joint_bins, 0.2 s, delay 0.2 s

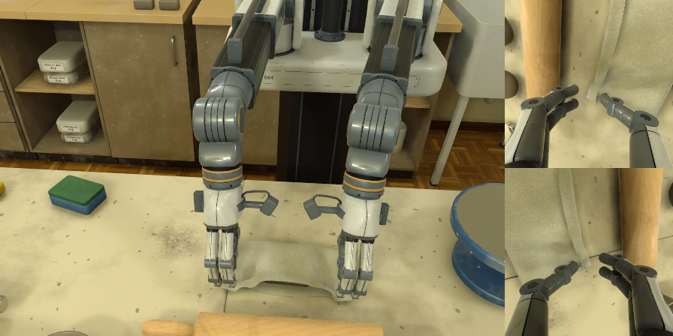R joints 4 91 220 5 -73 1, 766 -199 44, 31 6 -95, 95 -10 30, 29, tips 0 -24 146, 12 23 146, -12 22 147. L joints -14 91 243 -1 -71 18, 773 -11 45, 33 -7 -94, -94 -7 -32, 29, tips 0 24 145, 12 -23 147, -12 -23 147. Torso joints 621. Camera 1250 -124 606, -80 -6 -59, -8 100 0

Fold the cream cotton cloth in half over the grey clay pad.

128 129 136 121 132 186 60 128 128 128 128 128 128 128 128 128 129 128 133 121 134 185 61 128 128 128 128 128 128 128 128 128 128
